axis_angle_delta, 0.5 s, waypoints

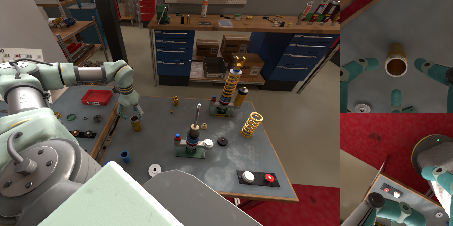R 336 -380 1129, 0 0 -100, -58 82 0, 71, tips 0 29 102, 44 25 147, -44 26 146. L 360 494 853, 0 0 -100, 84 54 0, 61, tips 0 39 146, 33 -19 147, -34 -19 146. Base. Head 38 46. Camera 88 50 1370, 55 42 -72, 61 -79 0

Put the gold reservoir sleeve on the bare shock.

right position: 0.0 0.0 0.0; gripper: 7.1; thumb: 0.0 0.0 0.0; index: 0.1 0.1 0.0; middle: 0.0 0.0 0.0
left position: -0.1 0.1 -3.4; rotation: -0.07 -0.19 0.98 0.1; gripper: 6.1; thumb: 0.0 0.0 0.0; index: 0.0 0.0 0.0; middle: 0.0 0.0 0.0
base: 0.0 0.0 0.0
